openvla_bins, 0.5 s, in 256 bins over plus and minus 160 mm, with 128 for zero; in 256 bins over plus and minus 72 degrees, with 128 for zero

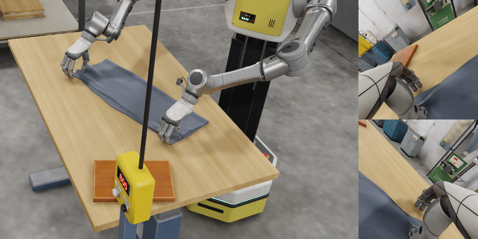R -436 -198 2063, -18 83 53, -64 32 -70, 49, tips 13 16 134, 25 81 135, 6 81 135, -11 81 131. L -38 57 1805, -15 81 57, 64 -35 68, 45, tips 14 -20 134, 25 -81 135, 7 -80 135, -11 -81 132. Camera 1143, 13 -80 -59

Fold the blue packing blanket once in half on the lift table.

127 120 117 128 128 128 112 129 131 129 128 128 128 128 128 128 128 128 128 127 120 118 128 128 128 109 128 128 128 128 128 128 128 128 128 128 128 128
